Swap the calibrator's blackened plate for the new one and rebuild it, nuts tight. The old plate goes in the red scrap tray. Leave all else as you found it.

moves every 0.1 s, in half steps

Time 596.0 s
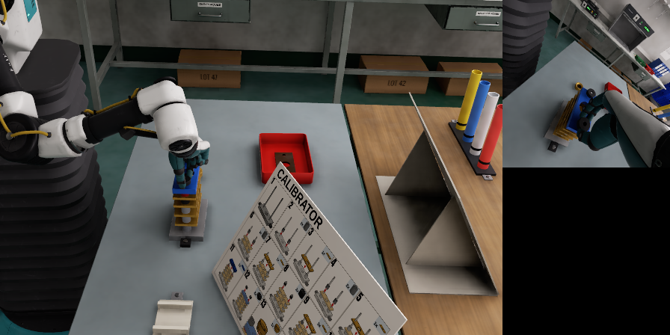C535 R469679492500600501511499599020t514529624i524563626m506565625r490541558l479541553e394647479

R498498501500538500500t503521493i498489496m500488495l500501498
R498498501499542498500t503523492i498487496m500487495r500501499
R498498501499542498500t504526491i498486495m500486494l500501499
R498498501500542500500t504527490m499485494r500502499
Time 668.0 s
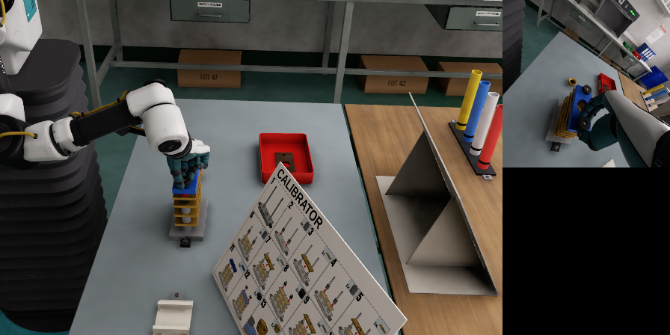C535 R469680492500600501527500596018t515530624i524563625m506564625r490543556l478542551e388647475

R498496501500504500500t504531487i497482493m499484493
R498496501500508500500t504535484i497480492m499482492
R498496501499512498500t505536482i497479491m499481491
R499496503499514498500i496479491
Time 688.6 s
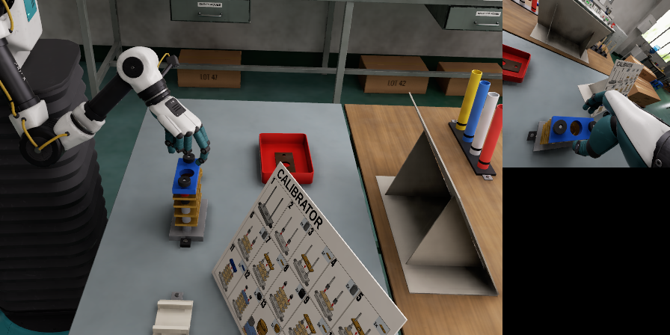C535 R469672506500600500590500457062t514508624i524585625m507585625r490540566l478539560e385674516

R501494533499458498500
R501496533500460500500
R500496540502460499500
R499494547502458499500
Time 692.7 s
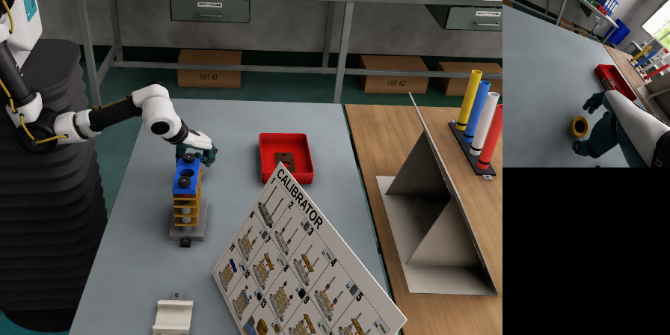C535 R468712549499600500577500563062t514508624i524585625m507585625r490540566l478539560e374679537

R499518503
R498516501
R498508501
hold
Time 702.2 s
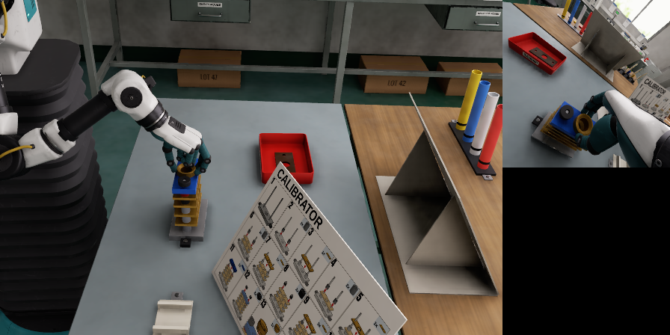C535 R469680504500600500600500499037t515520624i524571625m507572625r490543556l478542551e374668493

Rt500499500i500501500m500501500
Rt500497500i500503500m500503500
Rt500495500i500505500m500505500
Rt500488500i500513500m500513500r500499502l500499501
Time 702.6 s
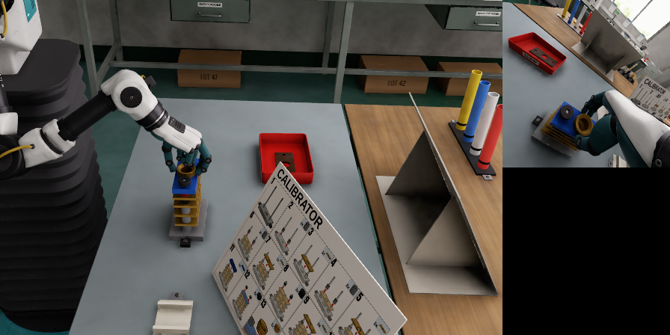C535 R469680504500600500600500499045t515516624i524576625m507577625r490543556l478542551e374668493

Rt500491500i500511500m500511500r500498506l501498505
Rm500507500r500498505l500499504
Rr500497504l500499503
Rr500499505l501498503
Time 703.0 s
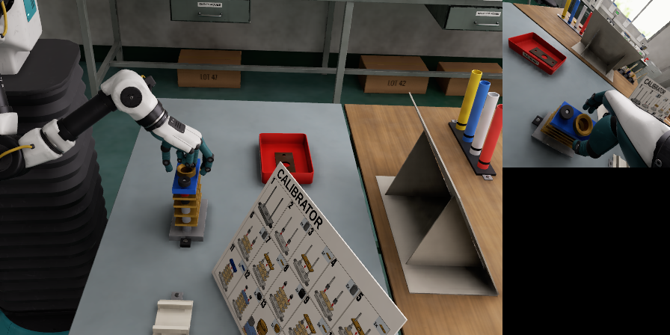C535 R469680504500600500600500499062t515508624i524585625m507586626r490540562l478540555e374668493

Rl501498503
hold
Rr500500502l500500501
Rr500500501l500501501
hold
Rl500501501
R499492503
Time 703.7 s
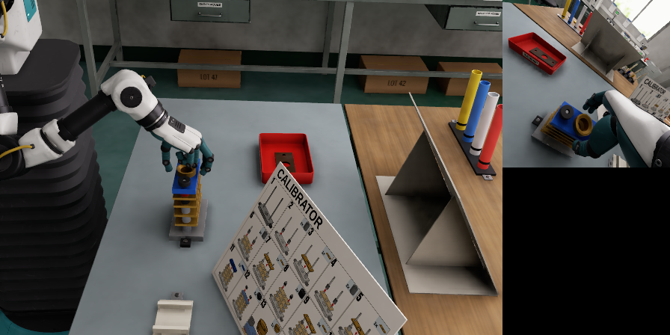C535 R469680504500600500600500499062t515508624i524585625m507586626r490540566l479539559e374668493

R499484503
R499470503
R501458502
R502452499
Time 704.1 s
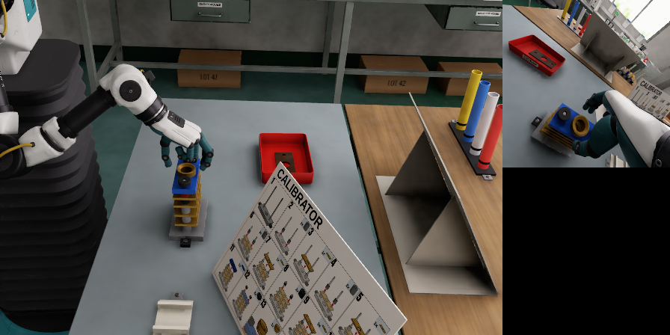C535 R468676504500600500600500499062t515508624i524585625m507586626r490540566l479539559e375666491

R504450496500498500500
R505450488500492500500
R510452475500482500500
R510454462500474500500
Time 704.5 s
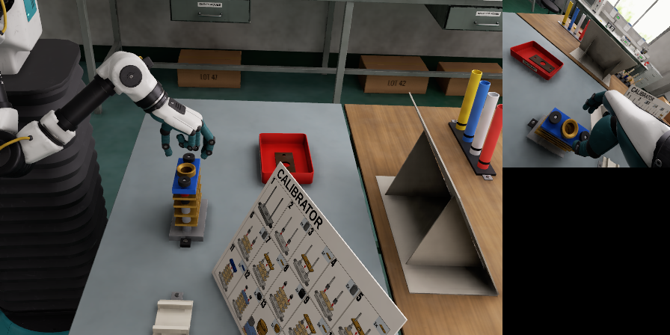C535 R470667501500600500600500505062t515508624i524585625m507586626r490540566l479539559e378659482

R511456454500472500500
R510454453502472499500
R513452454502470499500
R513450454500470500500
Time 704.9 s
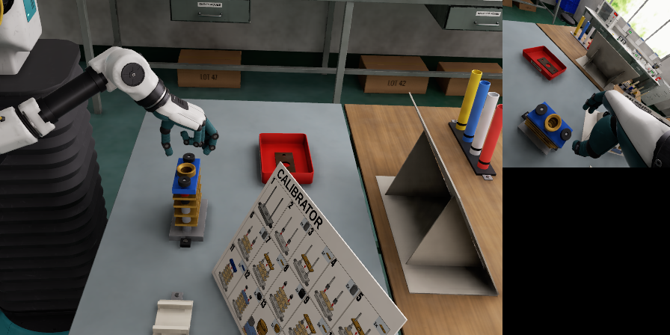C535 R472659492500600500597500524062t515508624i524585625m507586626r490540566l479539559e376637463

R515452457500472500500
R513460463500476500500
R509470473502484499500
R505480484502490499500
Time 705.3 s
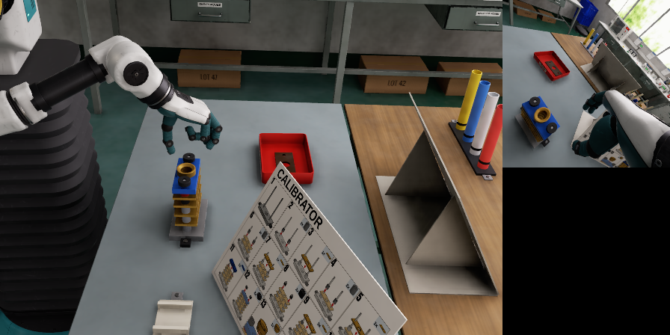C535 R474651484500600500592500539062t515508624i524585625m507586626r490540566l479539559e377626459

hold
hold
hold
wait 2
R501498502
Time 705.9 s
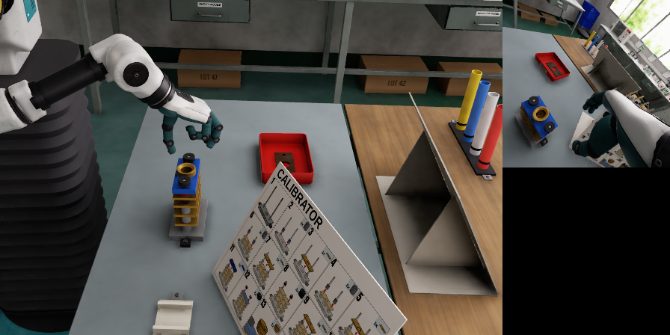C535 R474650483500600501591500541062t515508624i524585625m507586626r490540566l479539559e377625458

R502498504498500501500
hold
hold
hold
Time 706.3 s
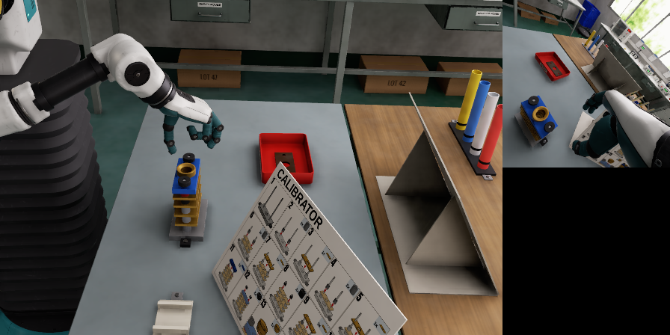C535 R475651483500600500591500541062t515508624i524585625m507586626r490540566l479539559e378627459

hold
hold
hold
hold
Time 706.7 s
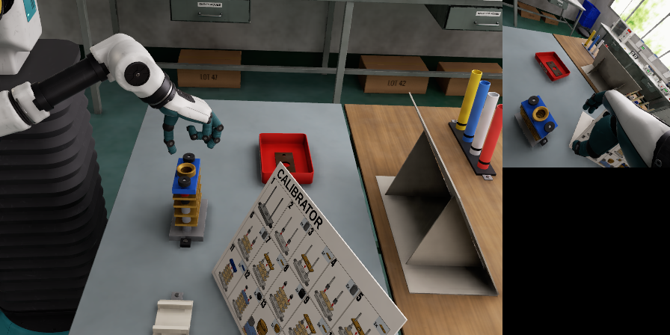C535 R475651483500600500591500541062t515508624i524585625m507586626r490540566l479539559e378627459

hold
hold
hold
hold
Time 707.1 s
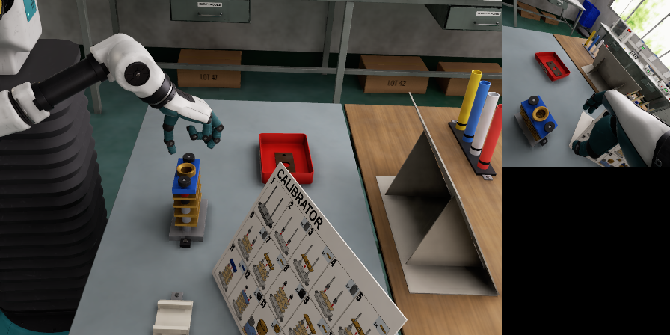C535 R475651483500600500591500541062t515508624i524585625m507586626r490540566l479539559e378627459

done
